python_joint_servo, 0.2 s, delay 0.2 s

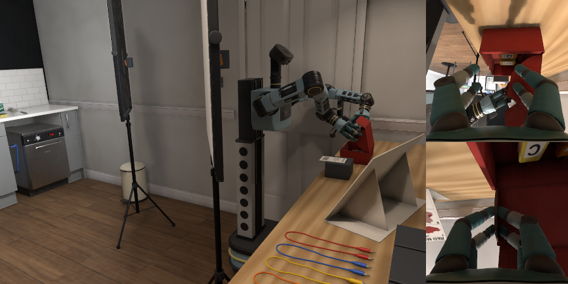R joints 119 5 -124 115 51 -81 41, 514 -17 965, 85 -13 -51, 17 99 3, 0, tips 19 -8 130, 19 4 130, -19 6 128, -19 -7 130. L joints 92 63 -98 90 -44 73 11, 481 203 953, -11 -70 -70, 99 -12 -3, 57, tips 18 37 131, 19 -36 131, -19 -37 131, -19 37 131. Torso joints 650. Base. Camera 710 -1806 1392, -50 83 -25, 86 51 -4
right.servo_j([2.079, 0.082, -2.162, 2.008, 0.882, -1.420, 0.721])
right.gripper.move(0.000)
right.move_thumb(0.019, -0.008, 0.130)
right.move_index(0.019, 0.004, 0.130)
right.move_middle(-0.019, 0.006, 0.128)
right.move_ring(-0.019, -0.007, 0.130)
left.servo_j([1.606, 1.097, -1.704, 1.566, -0.772, 1.278, 0.194])
left.gripper.move(0.057)
left.move_thumb(0.018, 0.037, 0.131)
left.move_index(0.019, -0.036, 0.131)
left.move_middle(-0.019, -0.037, 0.131)
left.move_ring(-0.019, 0.037, 0.131)
torso.move(0.650)
base.move(0.000, 0.000, 0.000)

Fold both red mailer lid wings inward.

right.servo_j([2.016, -0.037, -2.255, 2.042, 0.706, -1.594, 0.941])
right.move_thumb(0.018, 0.017, 0.115)
right.move_index(0.019, -0.031, 0.101)
right.move_middle(-0.019, -0.026, 0.104)
right.move_ring(-0.019, 0.024, 0.108)
left.servo_j([1.591, 1.132, -1.730, 1.621, -0.779, 1.239, 0.179])
left.move_index(0.019, -0.037, 0.131)
left.move_ring(-0.019, 0.038, 0.131)
torso.move(0.654)
